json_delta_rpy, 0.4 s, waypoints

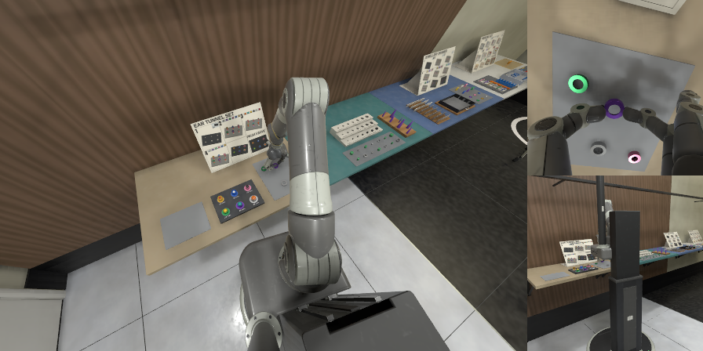R 626 -119 33, 1 -3 -100, 35 -94 4, 25, tips 0 -26 158, 30 111 168, 0 22 160, -30 112 167. Base. Camera 11 136 871, 55 -16 -82, -28 -96 0

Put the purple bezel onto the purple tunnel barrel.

{"arm": {"position": {"x": -39.1, "y": 54.0, "z": 37.5}, "rotation": {"roll": 0.1, "pitch": -0.2, "yaw": -9.5}, "grip": 0.07, "thumb": {"thumb_x": 0.0, "thumb_y": 5.0, "thumb_z": -2.0}, "index": {"index_x": 0.0, "index_y": -1.1, "index_z": 0.7}, "middle": {"middle_x": 0.0, "middle_y": -8.0, "middle_z": -3.0}, "ring": {"ring_x": 0.0, "ring_y": -13.0, "ring_z": 8.1}}}
